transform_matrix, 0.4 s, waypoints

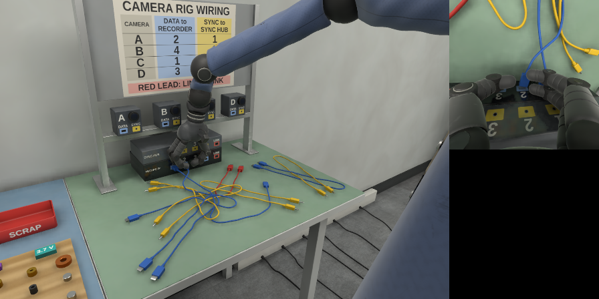R 952 -70 834, 12 15 -98, -3 99 15, 20, tips 0 -26 159, 15 13 158, -15 20 161. Base. Camera 63 336 1296, 78 -50 -38, -53 -85 2
matrix: -0.992 -0.028 0.121 0.952 -0.010 0.989 0.150 -0.070 -0.124 0.148 -0.981 0.834; gripper: 0.020; thumb: 0.000 -0.026 0.159; index: 0.015 0.013 0.158; middle: -0.015 0.020 0.161
base: 0.000 0.000 0.000

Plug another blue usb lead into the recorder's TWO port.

matrix: -0.992 -0.028 0.120 0.950 -0.009 0.989 0.150 -0.071 -0.123 0.148 -0.981 0.833; gripper: 0.024; thumb: 0.000 -0.024 0.158; index: 0.015 0.021 0.160; middle: -0.015 0.025 0.159
